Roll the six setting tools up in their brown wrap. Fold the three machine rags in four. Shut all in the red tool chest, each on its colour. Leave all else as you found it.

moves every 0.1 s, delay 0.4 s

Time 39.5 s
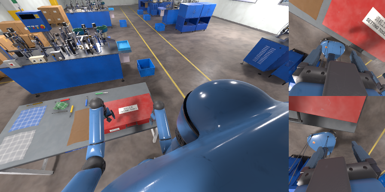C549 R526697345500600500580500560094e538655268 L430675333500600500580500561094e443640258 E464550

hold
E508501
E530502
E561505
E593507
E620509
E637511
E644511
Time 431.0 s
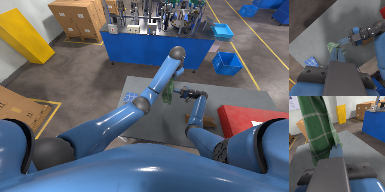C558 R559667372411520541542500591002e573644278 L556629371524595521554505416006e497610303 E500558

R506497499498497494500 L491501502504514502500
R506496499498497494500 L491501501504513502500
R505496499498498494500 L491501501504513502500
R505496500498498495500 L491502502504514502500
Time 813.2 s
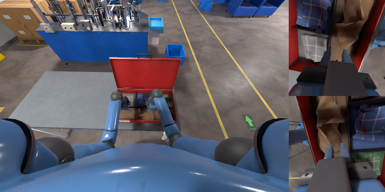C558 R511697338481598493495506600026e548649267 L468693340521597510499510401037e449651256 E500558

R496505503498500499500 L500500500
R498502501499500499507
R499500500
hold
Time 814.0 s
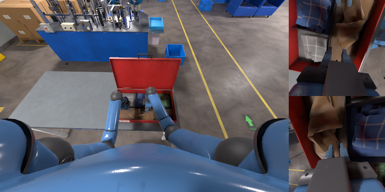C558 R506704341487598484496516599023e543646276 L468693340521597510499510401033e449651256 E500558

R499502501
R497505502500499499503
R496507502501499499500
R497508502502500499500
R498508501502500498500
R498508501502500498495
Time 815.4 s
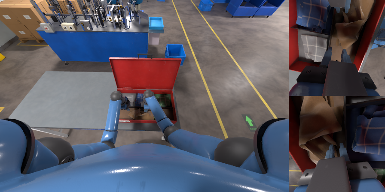C558 R504711342493599490494510599021e542646276 L467693340521597510499510401033e449651256 E500558

hold
R500500500
R500501500500500499500
R500502500
R500503500
R500503500
R499503499
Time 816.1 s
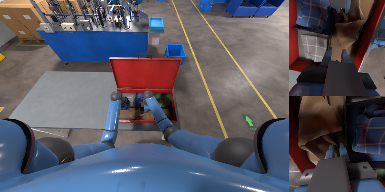C558 R504712342493599491495509599021e542646275 L468693340521597510499510401033e449651256 E500558

R499503499
R500503500
R500503500
R500503500501500500500
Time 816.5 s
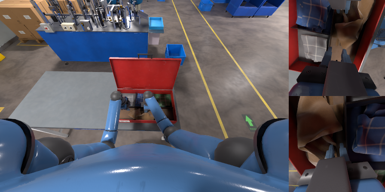C558 R505713342494599491495509599021e542646275 L468693340521597510499510401033e449651256 E500558

R500504500
R499504500
R499503500
R500500500
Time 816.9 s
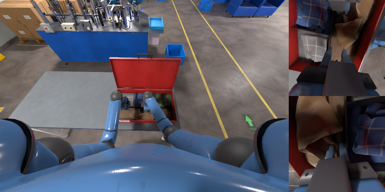C558 R504714342494599491495509599021e542646276 L467693340521597510499510401033e449651256 E500558

hold
R500500500
hold
hold
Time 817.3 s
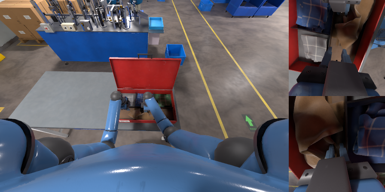C558 R504715342494599492495508600021e542646275 L467693340521597510499510401033e449651256 E500558

hold
R499500499500500500503
R499500499500500500493
R499501498
hold
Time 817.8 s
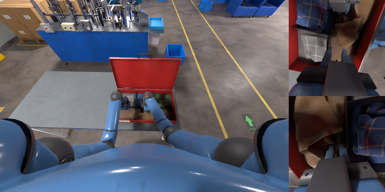C558 R504715342494599492495508600021e542646275 L467693340521597510499510401033e449651256 E500558

R500500498501500500493
R501501498501500500495
R501501498
R501501498
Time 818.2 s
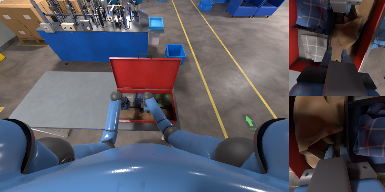C558 R504715341494599492495508600020e542646275 L467693340521597510499510401033e449651256 E500558

R500501498500501500493
R500501498
R501501498501500500497
hold
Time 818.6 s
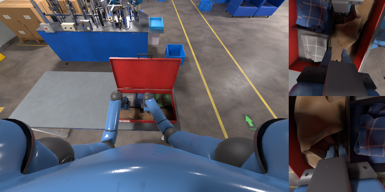C558 R504715341494600493495507600017e542647274 L468693340521597510499510401033e449651256 E500558

R500501499500500500497
hold
hold
R500501500500500500497
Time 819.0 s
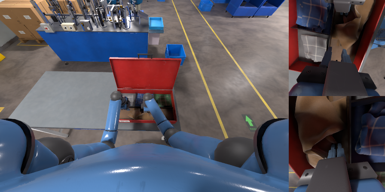C558 R504715340494600493496506600009e543647273 L468693340521597510499510401033e449651256 E500558

hold
hold
hold
hold
hold
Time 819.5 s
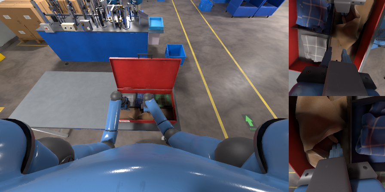C558 R504715340494600493496507600002e543647273 L467693340521597510499510401033e449651256 E500558

hold
hold
R500500501
R500498501
R500495501
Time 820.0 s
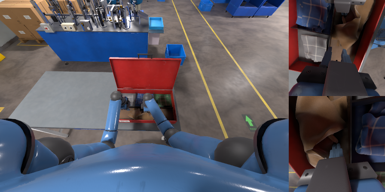C558 R504715340494600493496507600002e543647273 L467693340521597510499510401033e449651256 E500558

R500493501500499501500
R500492501
R500493501
R500493501
R500493500
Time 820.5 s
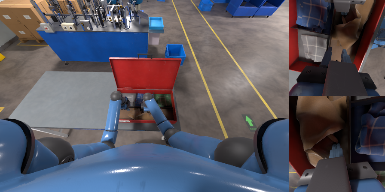C558 R504714340494600493496507600002e543647272 L467693340521597510499510401033e449651256 E500558

R500493500
R500494501
R500496501
R500497500
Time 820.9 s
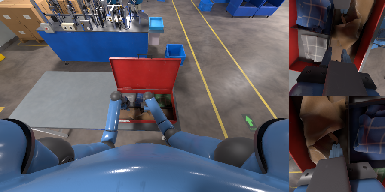C558 R504711340493600493495507600002e543647273 L467693340521597510499510401033e449651256 E500558

hold
hold
hold
R500496500
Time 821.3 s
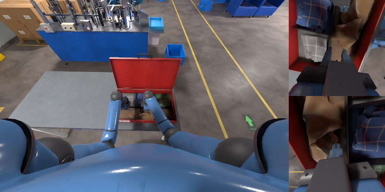C558 R504708341493600493495507600002e543647273 L467693340521597510499510401033e449651256 E500558

R500492500501500501500
R500491500502500501500
R501490499502500501500
R501489499502500501500
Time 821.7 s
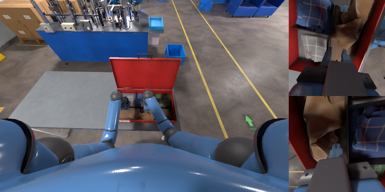C558 R504708340493600493495507600002e543647273 L467693340521597510499510401033e449651256 E500558

R501489499502500501500
R501490499502500501500
R501491499502500501500
R501491498502500501500
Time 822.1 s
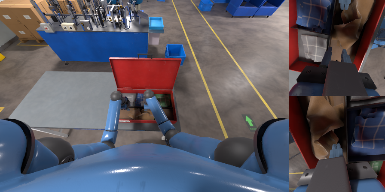C558 R505703340491600496495504600002e544648271 L467693340521597510499510401033e449651256 E500558

R501491497502500501500
R501492497502500501500
R500492497502500501500
R501491496502500502500
